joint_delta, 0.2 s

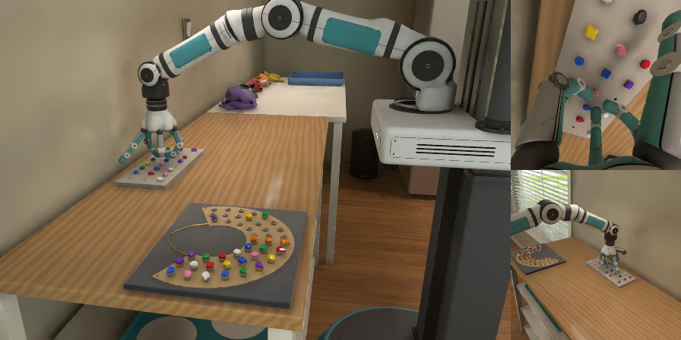R joints 6 67 50 0 63 -158, 776 -71 41, -1 0 -100, -88 47 1, 22, tips 0 -19 133, 113 -36 129, 11 15 133, -11 15 133, -113 -37 129. Torso joints 672. Base. Camera 257 1076 444, 18 -92 -34, -98 -19 -1

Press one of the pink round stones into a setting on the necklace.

R500499502500498501499t500501500i500500500m500500500r500499500l500500500 B500500500
